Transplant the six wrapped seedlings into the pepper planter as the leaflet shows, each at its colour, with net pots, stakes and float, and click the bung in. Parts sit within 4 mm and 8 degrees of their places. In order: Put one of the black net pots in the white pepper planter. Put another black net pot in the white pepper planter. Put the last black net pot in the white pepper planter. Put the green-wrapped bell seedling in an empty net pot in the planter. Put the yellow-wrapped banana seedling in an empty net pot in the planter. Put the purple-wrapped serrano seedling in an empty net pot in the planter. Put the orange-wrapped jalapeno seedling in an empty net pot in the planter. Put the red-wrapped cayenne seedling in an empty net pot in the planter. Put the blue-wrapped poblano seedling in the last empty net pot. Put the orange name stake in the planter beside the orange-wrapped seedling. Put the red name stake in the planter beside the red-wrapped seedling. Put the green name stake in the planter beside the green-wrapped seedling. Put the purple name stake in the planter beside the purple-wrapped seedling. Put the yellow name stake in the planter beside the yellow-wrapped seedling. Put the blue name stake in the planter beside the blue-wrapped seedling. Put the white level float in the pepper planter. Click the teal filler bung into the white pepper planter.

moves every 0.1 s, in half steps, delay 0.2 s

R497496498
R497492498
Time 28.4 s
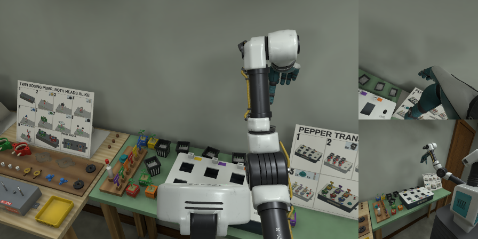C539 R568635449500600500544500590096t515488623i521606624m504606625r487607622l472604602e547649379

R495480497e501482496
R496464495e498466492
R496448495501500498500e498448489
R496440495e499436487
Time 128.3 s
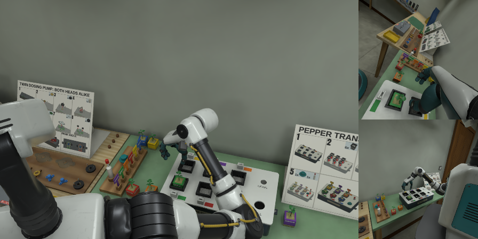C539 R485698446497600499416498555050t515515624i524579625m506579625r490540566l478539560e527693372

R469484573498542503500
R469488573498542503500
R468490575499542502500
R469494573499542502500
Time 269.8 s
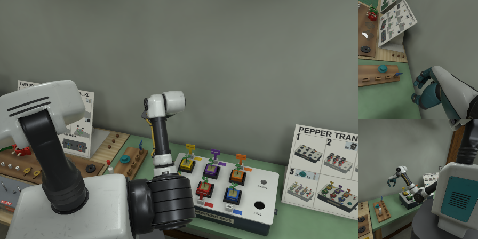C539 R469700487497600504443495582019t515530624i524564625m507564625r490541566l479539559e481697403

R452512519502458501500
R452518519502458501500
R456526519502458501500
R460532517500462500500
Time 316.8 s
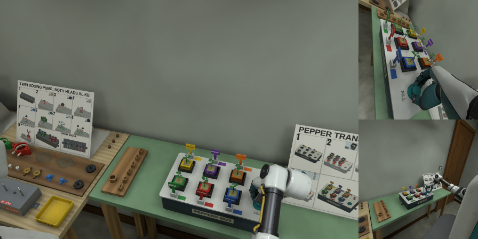C539 R558723411500600500457500590019t515528624i524562625m507563625r490543556l478542551e529683323

hold
R498498499
R498494499
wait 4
Rt500509498i499496499m499495498
R497494501t500499500i500499500m500499500
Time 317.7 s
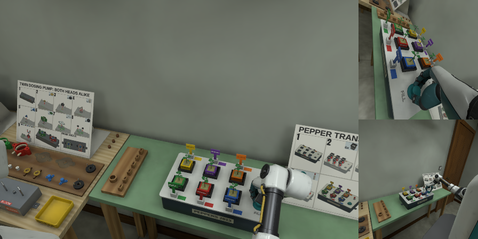C539 R558723411500600500457500590021t515527624i524563626m507564625r490543556l478542551e529683323

Rt500498500i500502500m500502500
R498494499t500496500i500504500m501504500
Rt500491500i500512500m500511500r500499502l500499501
Rr500498504l501497503
Rt500496500i500507500m499506500r500499503l501498505
Rr500499506l501499503
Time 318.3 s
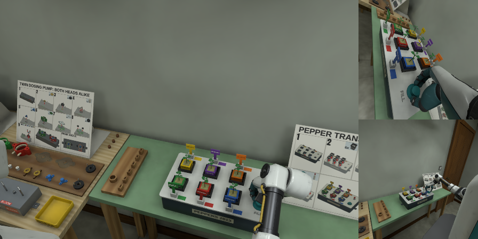C539 R558723411500600500457500590039t515519625i524573626m507573625r490542558l478540552e529683323

Rl500500502
Rr500499505l500500502
Rr500500502
Rr500500502l501500502
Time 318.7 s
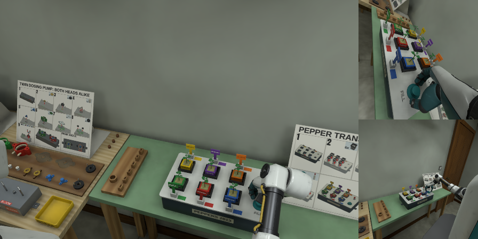C539 R558723411500600500457500590041t515519624i524575626m506574625r490540564l478539556e529683323

hold
Rl500500502
R497486498l500500502
R497466498
R498440499
R497416501
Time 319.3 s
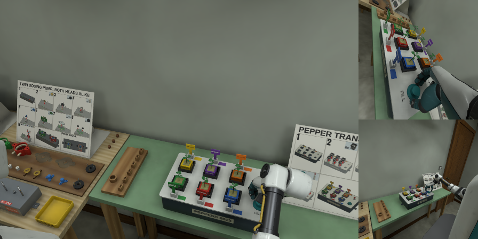C539 R558722411500600500457500590041t515519624i524575626m506574625r490540566l478539559e530682322

R498408499
R496408499
R498422499
R497436498
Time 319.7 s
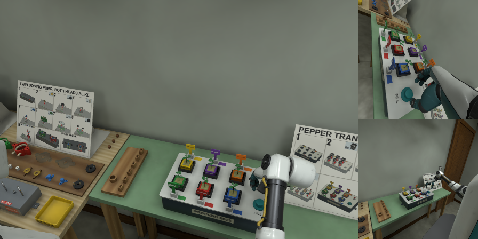C539 R558707411500600500457500590041t515519624i524575626m506574625r490540566l479539560e533676323

R498456499
R498472499
R497484501
hold
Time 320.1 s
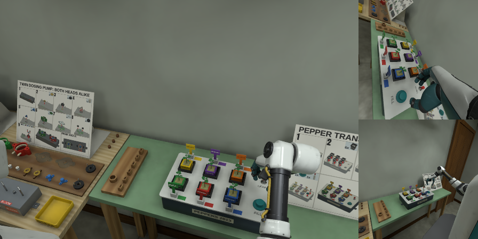C539 R558697411500600500457500590041t515519624i524575626m506574625r490540566l479539560e535673324

hold
R497498498
hold
hold
hold
